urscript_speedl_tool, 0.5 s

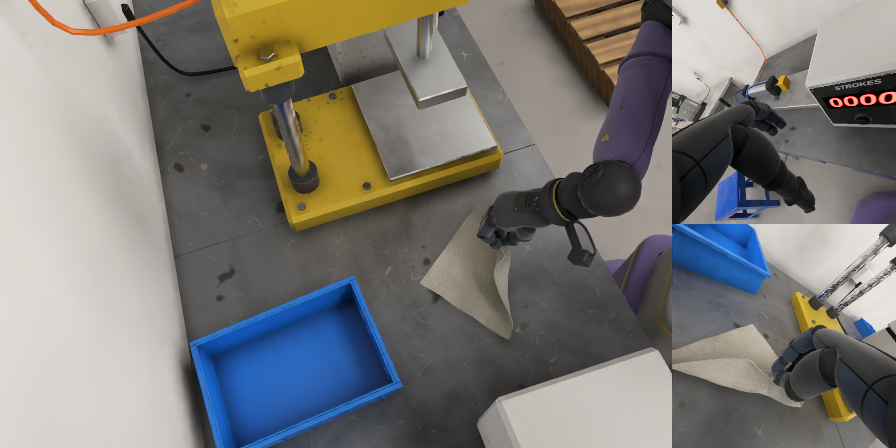R 178 793 365, 0 100 0, -94 0 35, 0, tips 18 38 103, 26 48 106, 7 48 106. L 460 642 51, 3 100 7, 48 -8 88, 83, tips 17 11 104, 26 -92 107, 7 -92 107. Camera 868, -10 89 45, 99 11 0

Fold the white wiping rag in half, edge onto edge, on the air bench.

speedl(in_tool([-0.015, 0.058, -0.003, 0.00, 0.00, 0.63]), a=5) # right
rq_move(255) # right
set_thumb([0.000, 0.000, 0.000]) # right
set_index([0.000, 0.000, 0.000]) # right
set_middle([0.000, -0.002, -0.001]) # right
speedl(in_tool([0.000, 0.000, 0.000, 0.00, 0.00, 0.00]), a=5) # left
rq_move(0) # left
set_thumb([0.000, 0.000, 0.000]) # left
set_index([0.000, 0.000, 0.000]) # left
set_middle([0.000, 0.000, 0.000]) # left
